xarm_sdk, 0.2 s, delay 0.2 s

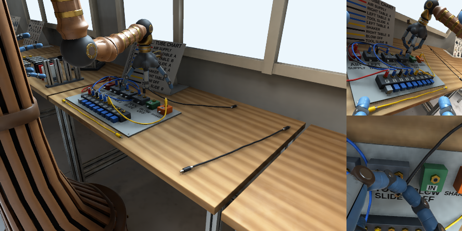R 497 -78 91, 0 0 -100, -63 -78 0, 0, tips 0 -9 166, 121 0 175, 0 9 166, -121 0 175. L 123 297 244, 84 -55 2, -19 -26 95, 195, tips 0 110 179, 110 0 179, 0 -109 179, -109 0 179. Camera -220 -1006 505, 63 64 -44, 72 -70 0
right.set_servo_cartesian([497.1, -78.1, 91.0, 179.8, 0.0, -38.7])
right.set_gripper_position(0)
right.move_thumb(0.0, -8.6, 165.7)
right.move_index(121.4, -0.1, 174.6)
right.move_middle(0.5, 8.8, 166.0)
right.move_ring(-121.1, 0.0, 174.6)
left.set_servo_cartesian([122.7, 297.4, 244.1, 89.1, -18.8, 57.2])
left.set_gripper_position(850)
left.move_thumb(0.0, 109.8, 178.6)
left.move_index(110.1, 0.0, 178.6)
left.move_middle(0.0, -109.4, 179.4)
left.move_ring(-109.3, 0.0, 179.3)

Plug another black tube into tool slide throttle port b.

right.set_servo_cartesian([496.9, -78.2, 89.6, 179.8, -0.1, -38.7])
right.set_gripper_position(1)
right.move_thumb(0.0, -2.1, 160.5)
right.move_index(121.1, -0.1, 174.8)
right.move_middle(0.2, -0.7, 159.6)
right.move_ring(-121.3, 0.0, 174.6)
left.set_servo_cartesian([122.6, 297.2, 244.1, 89.1, -18.8, 57.1])
left.move_thumb(0.0, 110.3, 178.7)
left.move_index(110.2, 0.0, 178.5)
left.move_middle(0.0, -109.8, 179.2)
left.move_ring(-109.9, 0.0, 179.5)
